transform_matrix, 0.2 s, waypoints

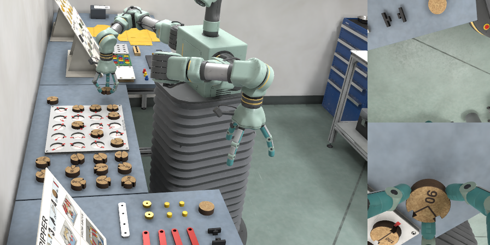R 330 -380 60, 0 0 -100, -100 -10 0, 45, tips 0 -31 146, 26 15 146, -26 15 146. L 209 569 261, 0 0 -100, 0 -100 0, 142, tips 0 82 147, 71 -41 147, -71 -41 147. Base. Camera 903 1466 932, -42 -78 -47, -90 44 8
right matrix: 0.096 -0.995 -0.003 0.330 -0.995 -0.096 0.001 -0.380 -0.001 0.003 -1.000 0.060; gripper: 0.045; thumb: 0.000 -0.031 0.146; index: 0.026 0.015 0.146; middle: -0.026 0.015 0.146
left matrix: 1.000 -0.001 -0.003 0.209 -0.001 -1.000 -0.001 0.569 -0.003 0.001 -1.000 0.261; gripper: 0.142; thumb: 0.000 0.082 0.147; index: 0.071 -0.041 0.147; middle: -0.071 -0.041 0.147
base: 0.000 0.000 0.000

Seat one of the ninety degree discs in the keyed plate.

right matrix: 0.301 -0.954 -0.004 0.353 -0.954 -0.301 0.000 -0.373 -0.001 0.004 -1.000 0.061; gripper: 0.030; thumb: 0.000 -0.020 0.142; index: 0.011 0.007 0.140; middle: -0.012 0.007 0.140
left matrix: 1.000 -0.001 -0.002 0.209 -0.001 -1.000 -0.001 0.569 -0.002 0.001 -1.000 0.261
